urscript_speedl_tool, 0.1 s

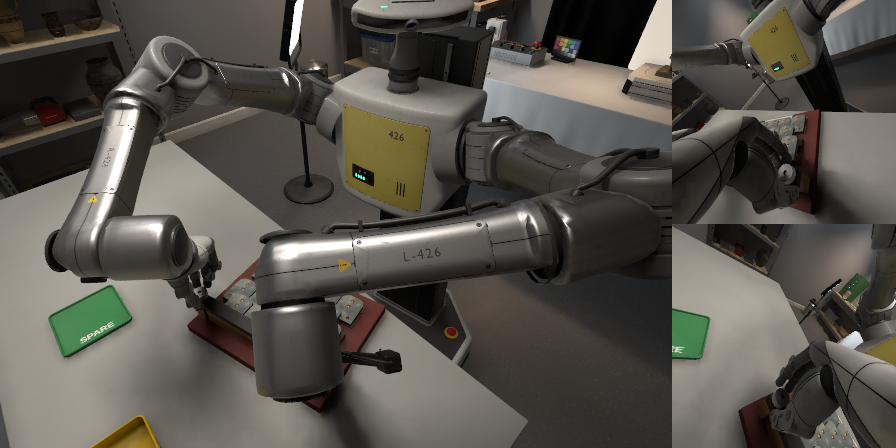R -256 506 434, 0 100 -1, -8 1 100, 32, tips 15 27 134, 26 74 136, 7 75 136, -11 44 71. L -39 504 298, 0 100 0, 9 0 -100, 32, tips 15 -26 134, 26 -75 135, 7 -75 135, -11 -44 71. Base. Camera 589, -2 64 77, 100 4 0

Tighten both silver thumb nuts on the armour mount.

speedl(in_tool([0.000, 0.000, 0.000, 0.02, 0.01, -1.78]), a=5) # right
rq_move(176) # right
set_thumb([0.000, 0.000, 0.000]) # right
set_index([0.000, 0.000, 0.000]) # right
set_middle([0.000, 0.000, 0.000]) # right
set_ring([0.000, 0.000, 0.000]) # right
speedl(in_tool([0.002, 0.004, 0.003, 0.00, -0.01, -1.74]), a=5) # left
rq_move(176) # left
set_thumb([0.000, 0.000, 0.000]) # left
set_index([0.000, 0.000, 0.000]) # left
set_middle([0.000, 0.000, 0.000]) # left
set_ring([0.000, 0.000, 0.000]) # left
set_base([0.000, 0.000, 0.00])
